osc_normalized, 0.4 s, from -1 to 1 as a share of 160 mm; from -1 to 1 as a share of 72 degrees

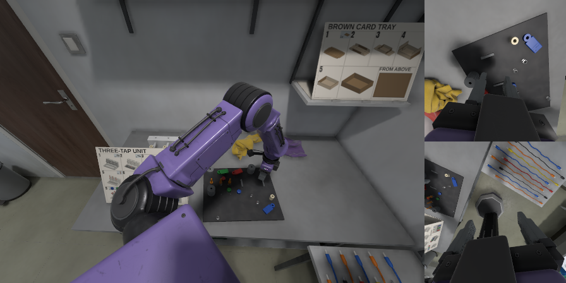R 392 -161 493, 0 0 -100, 0 -100 0, 94. L 553 248 127, 0 0 -100, -91 -41 0, 38. Base. Head 53 45. Camera 99 65 783, 42 56 -71, 80 -60 0

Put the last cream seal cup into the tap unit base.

[0.000, 0.000, 0.000, 0.000, 0.000, 0.000, -1.00, 0.009, -0.433, -0.214, -0.006, 0.001, -0.194, 0.18, 0.000, 0.000, 0.000, 0.000, 0.000]
